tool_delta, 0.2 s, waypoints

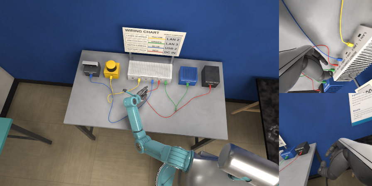R 823 1253 284, -74 50 45, 50 -4 87, 8, tips 18 30 106, 18 64 108, 7 43 74. L 57 1303 596, 58 10 81, -7 -98 18, 13, tips 15 -27 125, 15 -67 125, 6 -43 70. Base. Camera 1434, 1 92 40, 100 -1 0

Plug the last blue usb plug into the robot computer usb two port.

R500500500500500500501t500500500i500500500m500500500 L497504494500499500499t500500500i500501500m500500502 B500500500
